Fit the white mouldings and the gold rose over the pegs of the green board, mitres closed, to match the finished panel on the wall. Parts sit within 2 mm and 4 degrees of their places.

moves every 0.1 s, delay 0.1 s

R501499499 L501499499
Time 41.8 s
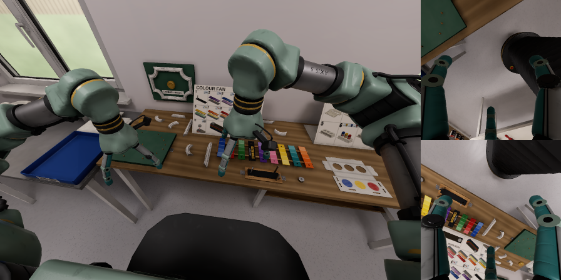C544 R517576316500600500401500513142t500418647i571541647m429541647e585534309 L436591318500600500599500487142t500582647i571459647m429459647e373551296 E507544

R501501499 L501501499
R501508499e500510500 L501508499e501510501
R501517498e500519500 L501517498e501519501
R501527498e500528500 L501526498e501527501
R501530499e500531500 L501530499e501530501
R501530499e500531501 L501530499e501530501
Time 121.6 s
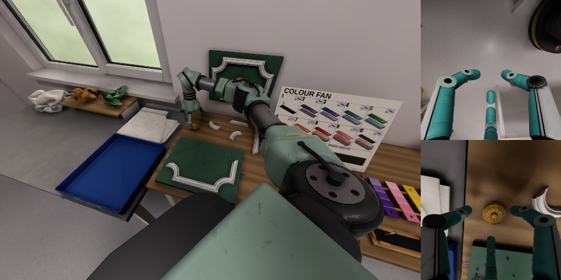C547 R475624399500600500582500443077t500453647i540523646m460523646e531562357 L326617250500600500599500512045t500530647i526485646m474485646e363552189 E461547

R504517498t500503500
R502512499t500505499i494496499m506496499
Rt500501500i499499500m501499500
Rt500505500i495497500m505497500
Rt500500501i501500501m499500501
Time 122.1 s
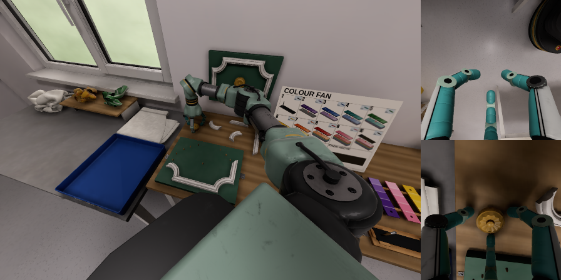C547 R476631399500600500582500443068t500458646i536521646m464521646e533566357 L326616250500600500599500512045t500530647i526485646m474485646e363552189 E461547

Rt500503500i497498500m503499500
Rt500510500i491495500m509495500
Rt500512500i490494500m510494500
Rt500512500i490494500m510494500
Rt500504500i498499500m502499500
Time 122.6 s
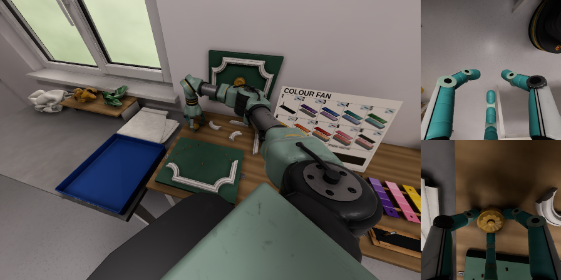C547 R476631399500600500582500443050t500467647i529516647m471517647e533566357 L326616250500600500599500512045t500530647i526485646m474485646e362552189 E461547

Rt500503498i495497498m505497498
R501500499t500504497i494497497m506496497
Rt500504498
Rm505497498
hold
hold
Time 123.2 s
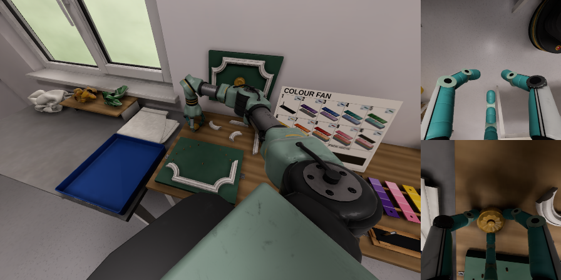C547 R476631399500600500582500443049t500468646i528516646m472516646e533566357 L326616250500600500599500512045t500530647i526485646m474485646e362552189 E461547

R501497499
R501494499
R501485498
R501474497
R501463494
R501459490
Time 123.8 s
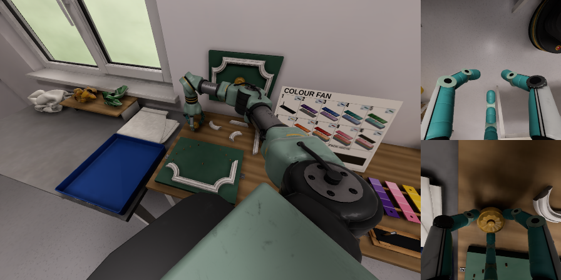C547 R476627399500600500582500443049t500468646i528516646m472516646e534564357 L326616250500600500599500512045t500530647i526485646m474485646e363552189 E461547

R502469485
R504483483e509499500
R504494487e507505499
R503499493e502505499
Re497500500
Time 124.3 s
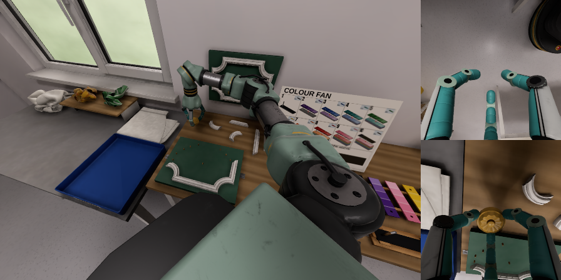C547 R477615394500600500582500443049t500468646i528516646m472516646e538560358 L326616250500600500599500512045t500530647i526485646m474485646e362552189 E461547

hold
hold
R504498488
R507499476500499501500
R510500460500498501500
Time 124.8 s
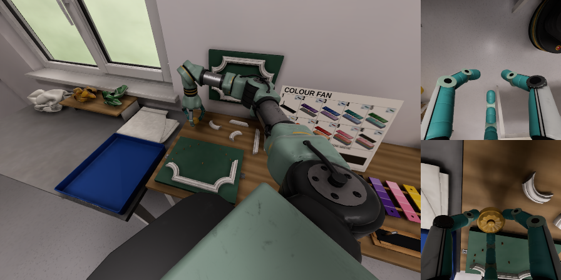C547 R477615392500600500582500443049t500468646i528516646m472516646e539559358 L326616250500600500599500512045t500530647i526485646m474485646e363552189 E461547

R512500450500497500500
R513500442500497500500
R513499439499497500500
R514498438499497500500
R514498437499497500500
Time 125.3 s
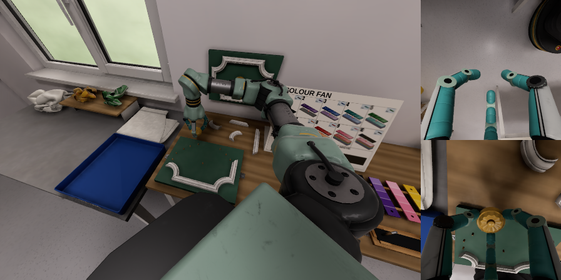C547 R481615371499600501585501447049t500468646i528516646m472516646e551561357 L326616250500600500599500512045t500530647i526485646m474485646e362552189 E461547

R513498436499497500500
R512501436499497500500
R511505441
R510511449499498500500
R508515466
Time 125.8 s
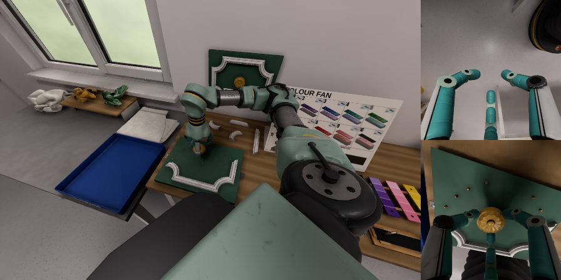C547 R487616344499600501587501450049t500468646i528516646m472516646e556564355 L326616250500600500599500512045t500530647i526485646m474485646e362552190 E461547

R505515483
R503510495
hold
hold
hold
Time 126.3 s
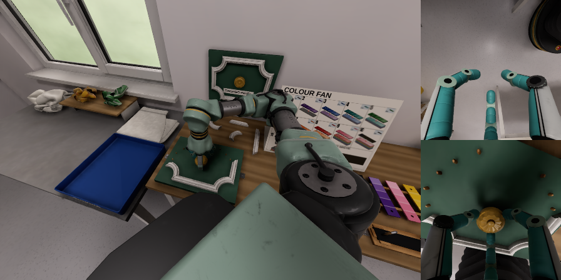C547 R489621335499600500587501451049t500468646i528516646m472516646e556568355 L326616250500600500599500512045t500530647i526485646m474485646e362552190 E461547

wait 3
R504501499
R506503499
R506503499
R504503500
R502503500
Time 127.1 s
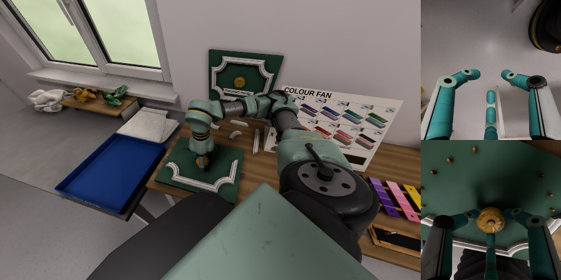C547 R490622335499600500587500451049t500468646i528516646m472516646e558569354 L326616250500600500599500512045t500530647i526485646m474485646e362552190 E461547

R502505500
R501506500
R501506500
R500504500i496497499
R501503499
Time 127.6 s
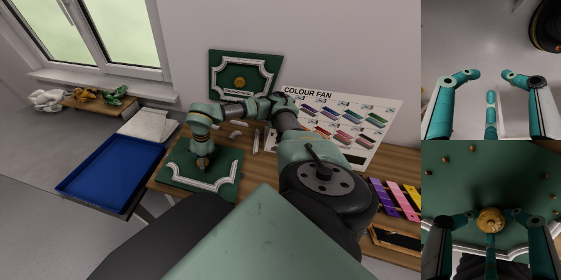C547 R490625335499600500587501451049t500468646i528516646m472516646e558570354 L326616250500600500599500512045t500530647i526485646m474485646e362552190 E461547

hold
R501500499
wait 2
Rt500502499i497498499m503498499
Rt500499500i500499500m500499500
Rt500499500i501501500m499501500
Rt500498500i503502500m498502500
Rt500497500i504502500m497502500
